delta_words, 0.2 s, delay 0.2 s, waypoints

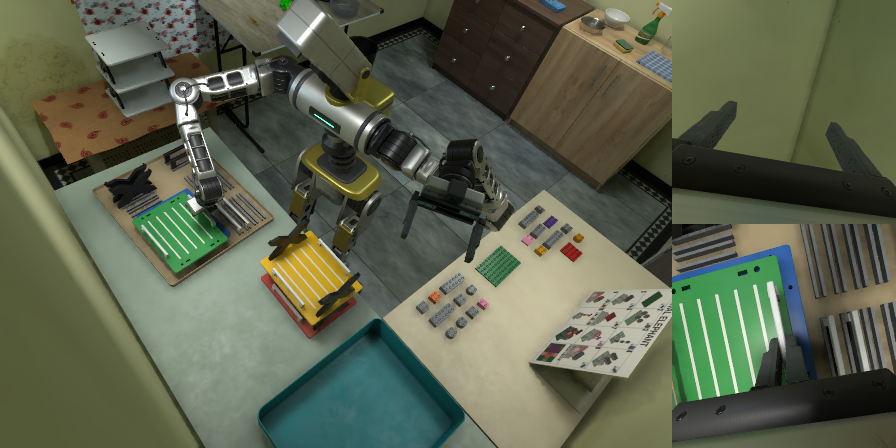R -310 1181 863, -30 91 30, 71 0 70, 7. L 260 616 412, -34 17 -92, 94 0 -35, 110. Base. Camera 1268, 10 81 58, 99 -12 0

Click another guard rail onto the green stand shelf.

R down 11 tipaway 0 close 7 L right 0 tipaway 1
